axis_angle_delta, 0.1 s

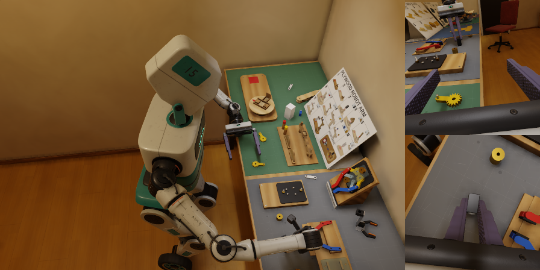R 531 -255 36, -21 31 -93, 84 55 0, 19. L 323 121 80, 32 -93 -18, -95 -33 0, 128. Base. Camera 358 -838 1407, -15 61 -77, 98 17 -5

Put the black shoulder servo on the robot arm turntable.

right position: 0.0 0.0 0.5; rotation: 0.28 -0.70 -0.66 0.1; gripper: 0.1
